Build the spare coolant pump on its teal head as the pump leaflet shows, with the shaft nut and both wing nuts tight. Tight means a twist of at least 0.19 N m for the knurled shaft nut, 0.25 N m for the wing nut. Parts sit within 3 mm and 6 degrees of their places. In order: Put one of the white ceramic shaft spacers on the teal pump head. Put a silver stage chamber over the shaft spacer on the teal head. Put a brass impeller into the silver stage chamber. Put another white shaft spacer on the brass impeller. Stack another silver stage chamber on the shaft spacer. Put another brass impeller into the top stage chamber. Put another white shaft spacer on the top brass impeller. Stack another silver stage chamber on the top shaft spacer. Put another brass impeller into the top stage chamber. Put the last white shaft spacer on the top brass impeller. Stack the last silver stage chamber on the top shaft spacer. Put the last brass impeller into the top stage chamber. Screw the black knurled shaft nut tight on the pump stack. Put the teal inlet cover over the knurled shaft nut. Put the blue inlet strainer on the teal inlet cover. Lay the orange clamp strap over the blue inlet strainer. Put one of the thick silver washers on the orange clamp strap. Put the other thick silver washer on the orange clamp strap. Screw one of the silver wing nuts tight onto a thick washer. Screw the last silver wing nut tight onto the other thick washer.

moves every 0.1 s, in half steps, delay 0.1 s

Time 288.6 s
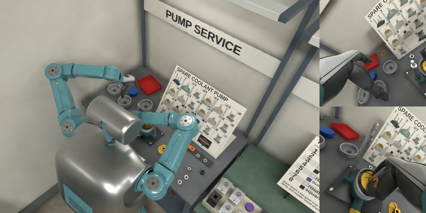C550 R488792464491599513576499565008t517531607i518562608m506545562e537726412 L463758497500600500436500423096t515512623i524396625m506394626e374716484

hold
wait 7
R500500500500502500500t500505498i501493496
Rt500502499i500497499e500514503
Rt500499500i500501500
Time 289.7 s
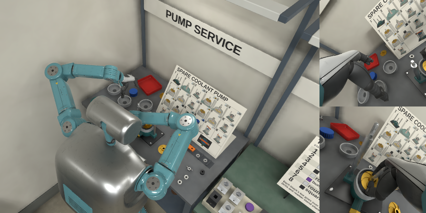C550 R488792464491599513577499564008t517531607i518562608m506545562e537726412 L463758497500600500436500423096t515512623i524396625m506394626e374716484

R500498500500498500500t500498500
R500484500t500497500i500502499
R500466500t500497500i500504500m500500501
R500438500t500492500i499509500m500499505
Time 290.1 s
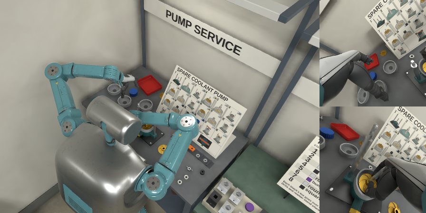C550 R488791464491599513576499565010t517529607i518563608m506545562e538727412 L463758497501600500436500423096t515512623i524396625m506394626e374716484

R500416500t500491501i499510499m500498507
R500410497i499507499m500498508
R498420491499502498500t499497500m500500506
R491442472499512498500t500499499m500500504
